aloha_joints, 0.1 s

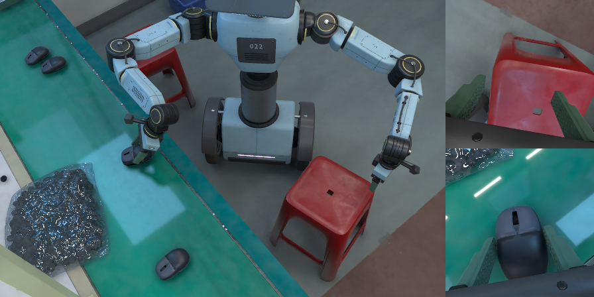R joints 106 45 -105 93 -113 104 115, 528 -371 787, 20 -59 -78, -95 -32 0, 62. L joints 60 67 -67 83 79 -84 71, 450 475 592, 0 0 -100, 83 -56 0, 88. Torso joints 7. Camera 1218 102 1928, -53 -13 -84, -13 99 -7
[1.047, 1.163, -1.176, 1.455, 1.382, -1.458, 1.239, 0.80, 1.845, 0.780, -1.829, 1.626, -1.977, 1.809, 2.011, 0.57, 0.007]

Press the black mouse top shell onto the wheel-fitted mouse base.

[1.047, 1.163, -1.176, 1.456, 1.382, -1.458, 1.239, 0.80, 1.838, 0.778, -1.831, 1.624, -1.982, 1.803, 2.014, 0.48, 0.007]
